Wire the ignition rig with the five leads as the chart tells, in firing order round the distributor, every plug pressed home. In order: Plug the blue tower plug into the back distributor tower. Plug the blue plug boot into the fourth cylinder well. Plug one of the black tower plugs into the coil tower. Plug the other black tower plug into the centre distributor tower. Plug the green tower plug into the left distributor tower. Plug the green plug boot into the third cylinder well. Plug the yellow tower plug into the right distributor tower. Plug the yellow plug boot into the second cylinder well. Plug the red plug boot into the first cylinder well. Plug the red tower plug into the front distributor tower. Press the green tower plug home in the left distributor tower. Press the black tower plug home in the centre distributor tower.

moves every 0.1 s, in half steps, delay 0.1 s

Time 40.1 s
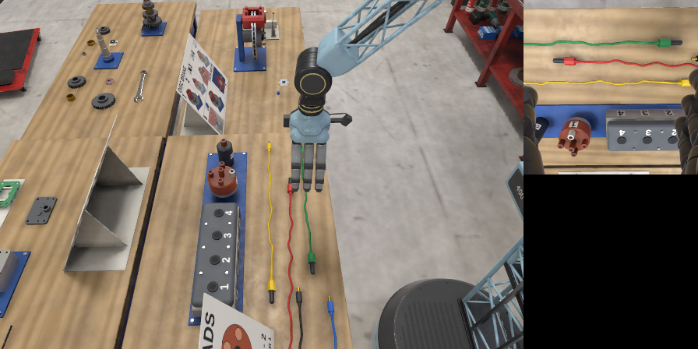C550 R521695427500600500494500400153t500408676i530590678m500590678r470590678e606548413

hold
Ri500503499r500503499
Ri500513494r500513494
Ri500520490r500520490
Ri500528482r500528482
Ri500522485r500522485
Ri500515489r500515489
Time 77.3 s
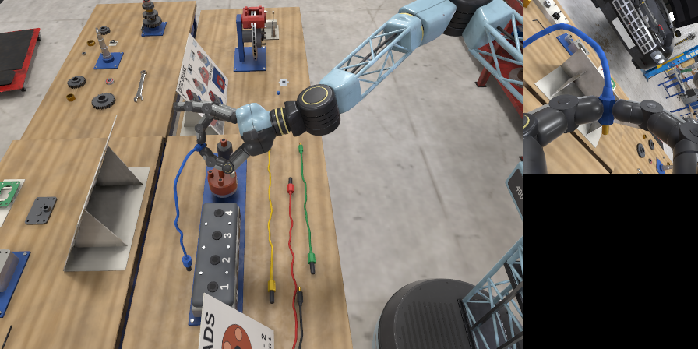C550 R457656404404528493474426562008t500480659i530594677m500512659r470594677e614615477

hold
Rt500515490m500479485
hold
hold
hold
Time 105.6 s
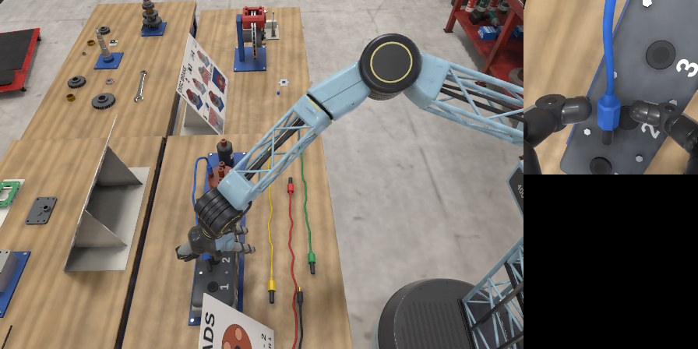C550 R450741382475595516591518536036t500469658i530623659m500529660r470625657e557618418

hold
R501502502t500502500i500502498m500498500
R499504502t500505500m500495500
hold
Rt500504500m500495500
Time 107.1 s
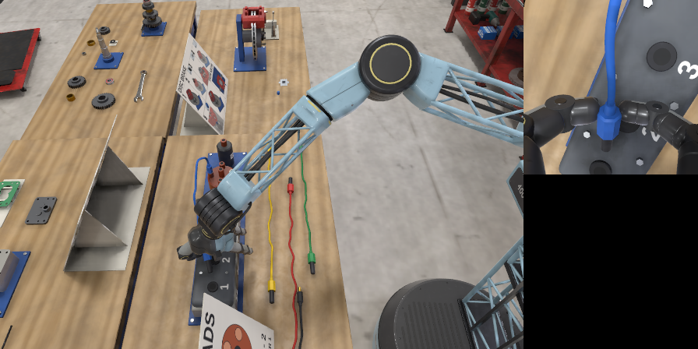C550 R450742383474595516591519536016t500478657i530618663m500517658r470619662e557619418

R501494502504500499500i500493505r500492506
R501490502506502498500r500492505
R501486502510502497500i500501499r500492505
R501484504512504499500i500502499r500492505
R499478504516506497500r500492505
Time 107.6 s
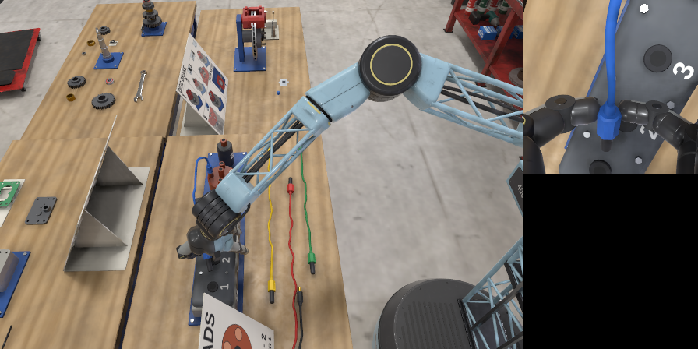C550 R450740383476595521592515536016t500478657i530605672m500517659r470606670e556618416

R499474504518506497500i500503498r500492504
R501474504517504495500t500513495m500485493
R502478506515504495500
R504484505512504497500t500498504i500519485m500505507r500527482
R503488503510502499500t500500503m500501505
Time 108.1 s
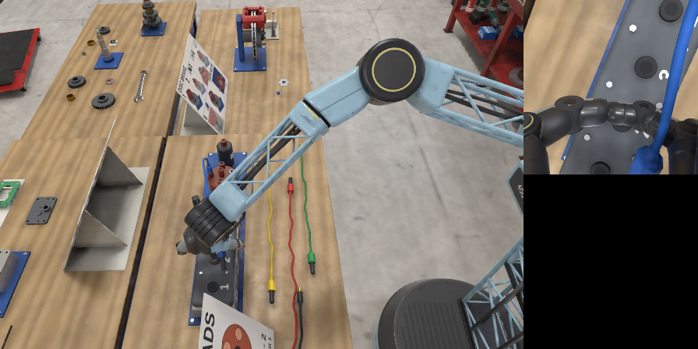C550 R450734385480592534594508534000t500487655i530605672m500504655r470598675e554614408

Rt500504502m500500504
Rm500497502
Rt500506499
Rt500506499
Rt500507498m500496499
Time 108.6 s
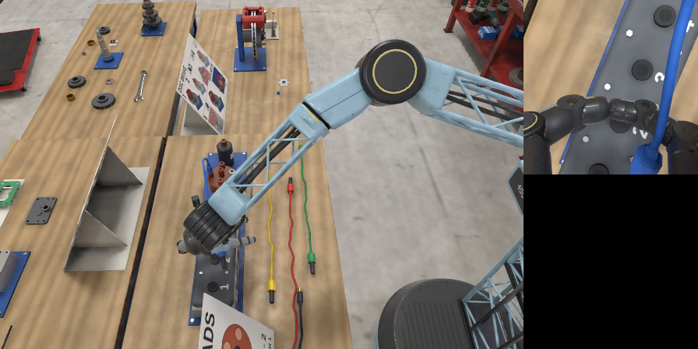C550 R451733385480591537594507534000t500488660i530621660m500507662r470625657e554613406

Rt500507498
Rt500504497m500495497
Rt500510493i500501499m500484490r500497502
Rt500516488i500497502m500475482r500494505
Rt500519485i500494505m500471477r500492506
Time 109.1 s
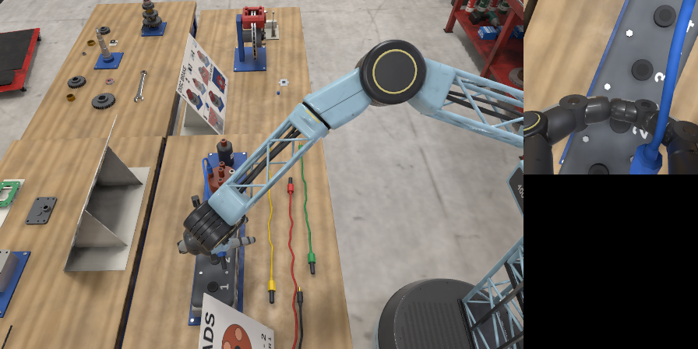C550 R451733385480591537594507534000t500489660i530620661m500507661r470623659e554613406

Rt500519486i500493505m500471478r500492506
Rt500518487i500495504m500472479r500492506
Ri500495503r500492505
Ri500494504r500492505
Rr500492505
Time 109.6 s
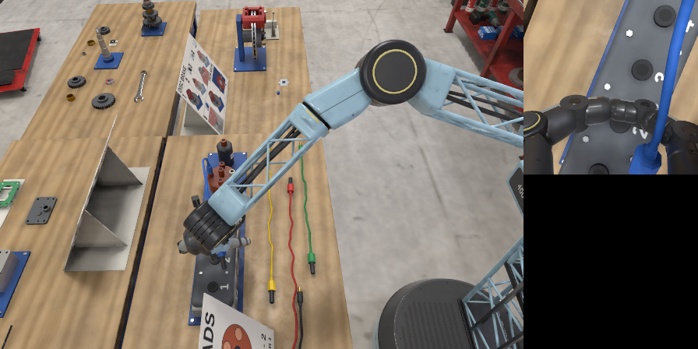C550 R451733385480591537594507534000t500490659i530609669m500506660r470609668e554613406

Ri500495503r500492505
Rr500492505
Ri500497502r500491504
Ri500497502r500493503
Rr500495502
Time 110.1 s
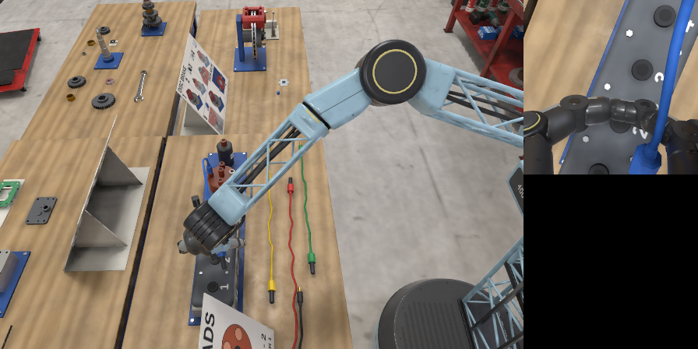C550 R451733385480591537594507534000t500490659i530604673m500506660r470598675e554613406

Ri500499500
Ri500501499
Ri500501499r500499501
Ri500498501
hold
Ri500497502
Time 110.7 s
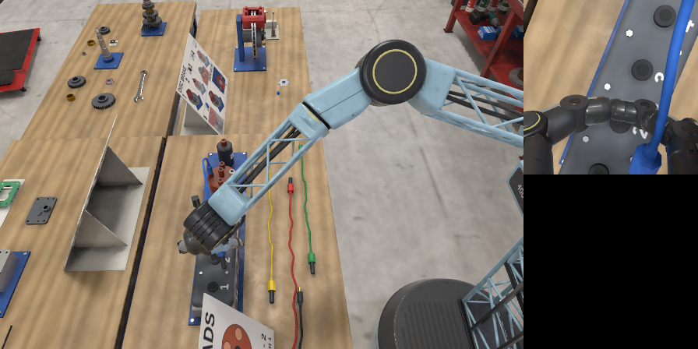C550 R451733385480591537594507534000t500490659i530602673m500506660r470595676e554613406

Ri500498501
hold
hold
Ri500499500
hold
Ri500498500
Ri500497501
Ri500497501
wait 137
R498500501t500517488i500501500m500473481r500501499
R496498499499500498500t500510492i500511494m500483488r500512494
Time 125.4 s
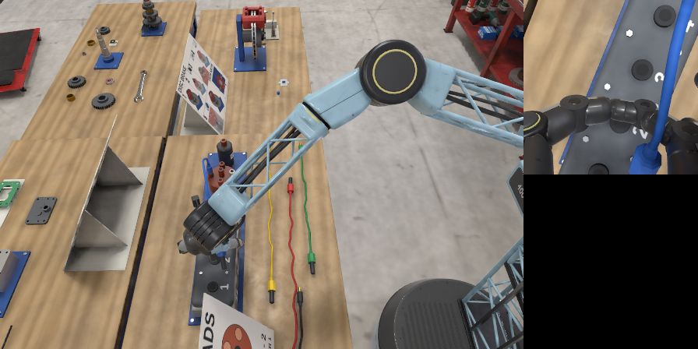C550 R451733385480591537594507534000t500490659i530595676m500506660r470595676e554613406

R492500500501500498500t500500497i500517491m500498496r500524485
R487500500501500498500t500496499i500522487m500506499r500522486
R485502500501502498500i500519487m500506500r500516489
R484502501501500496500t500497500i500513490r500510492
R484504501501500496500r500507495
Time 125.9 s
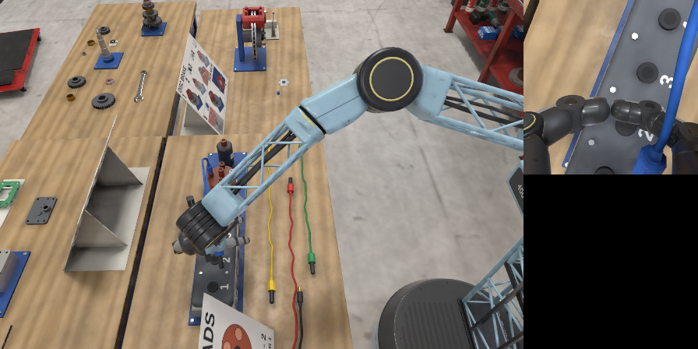C550 R448733386482591538594504533002t500487658i530619662m500511660r470620661e553616404

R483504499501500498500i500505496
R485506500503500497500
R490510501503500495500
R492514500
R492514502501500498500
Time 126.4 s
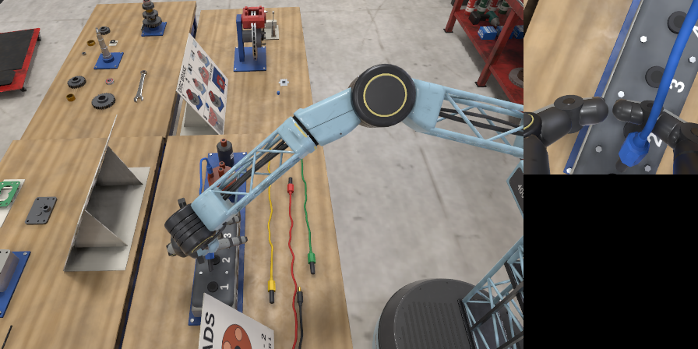C550 R444735386486591539594500533004t500485658i530625657m500512660r470625657e550622400

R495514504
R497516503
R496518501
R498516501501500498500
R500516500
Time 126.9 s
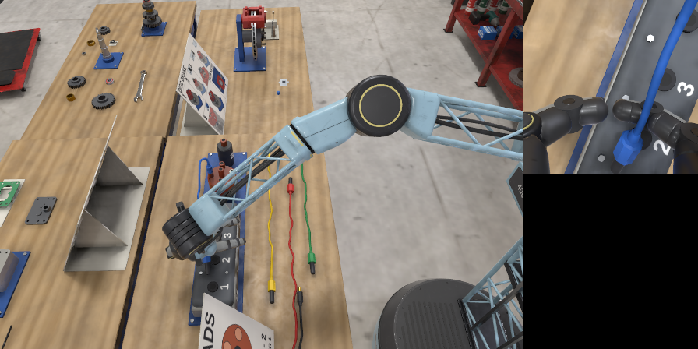C550 R443739386487591540594499533004t500485658i530625657m500512660r470625657e549626398

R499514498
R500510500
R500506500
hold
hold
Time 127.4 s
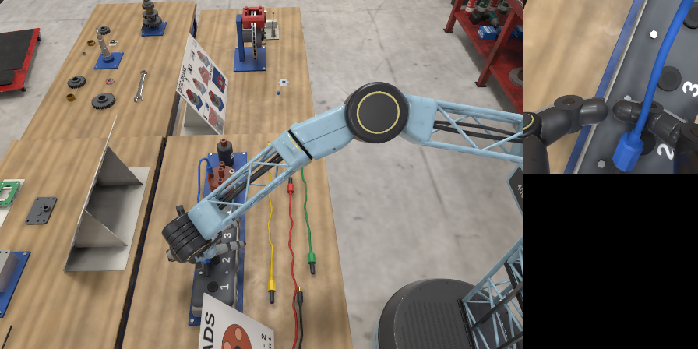C550 R443742386488591540594498533004t500485658i530625657m500512660r470625657e548629397

hold
R502498501t500497500m500504500
Rt500493500m500507500
R505498503t500490500m500510500
R507500502t500488500m500511500
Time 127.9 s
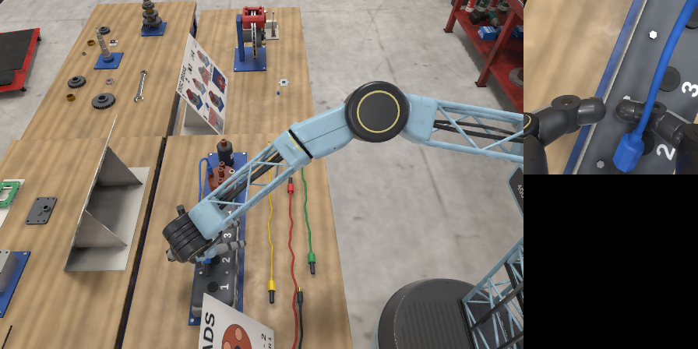C550 R443742386488591540594498533012t500482658i530625657m500517660r470625657e548629397

R509498503t500488501m500511500
R511498503t500492500m500508500
R511498503
R511500503
R509500503
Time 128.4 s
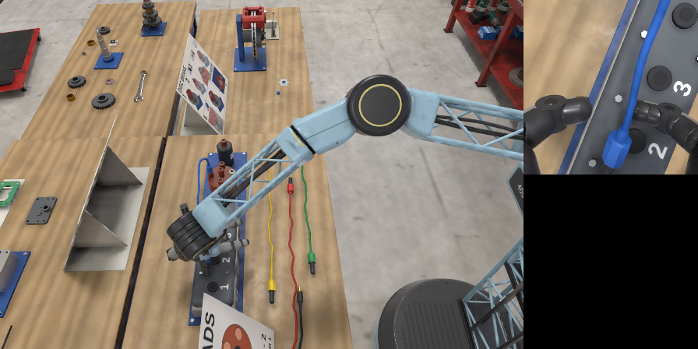C550 R446742387488591540594498533037t500469657i530625657m500529660r470625657e549627399

R508498506
R507498504
R509498502
R506498500
R504498501
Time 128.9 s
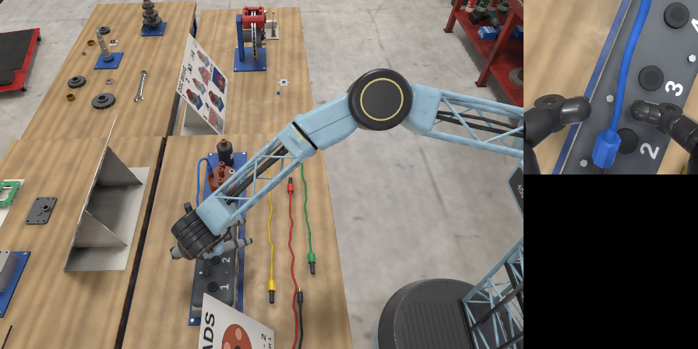C550 R448742388488591540594498533038t500468658i530625657m500529660r470625657e550625401

hold
hold
hold
R501500498499502498500
R503498495499504496500
R502498491498508494500
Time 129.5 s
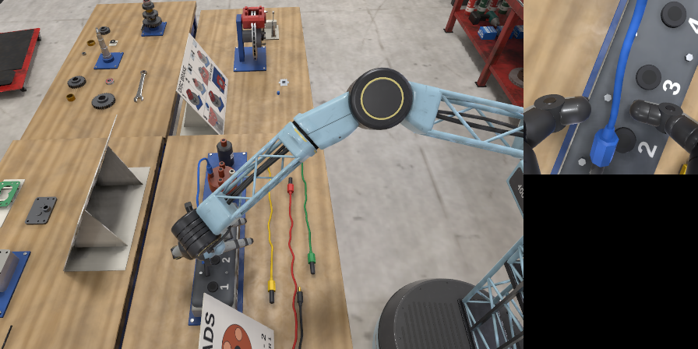C550 R448741388489591540595497533038t500468658i530625657m500529660r470625657e550625401

R503496489498510494500
R504498484495514491500
R504498484495516489500
R504500484495516489500
R503498482495516489500
